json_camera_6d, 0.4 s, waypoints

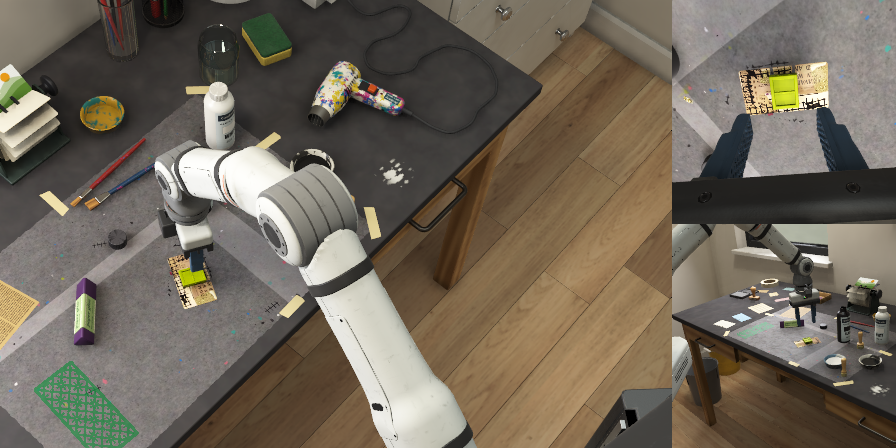R -233 40 1802, -7 53 85, 33 81 -48, 51. Camera 2415, 6 -53 -84
{"arm": {"position": [-0.233, 0.040, 1.802], "rotation": [0.941, -0.248, 0.230, 0.331, 0.813, -0.479], "gripper": 0.051}}

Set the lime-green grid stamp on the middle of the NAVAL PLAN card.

{"arm": {"position": [-0.230, 0.019, 1.767], "rotation": [0.941, -0.249, 0.229, 0.332, 0.812, -0.481], "gripper": 0.051}}
